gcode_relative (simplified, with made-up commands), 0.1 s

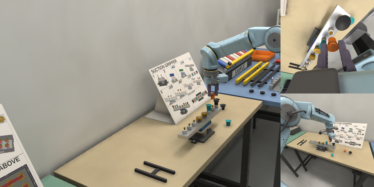R 631 -124 169, 0 -1 -100, -71 -71 0, 22. Base. Camera 28 1241 715, 56 -76 -34, -81 -58 -5

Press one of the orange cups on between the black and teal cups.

G91 G1 X0.2 Y0.9 Z-5.0 A0.0 B0.0 C0.0 S0.4
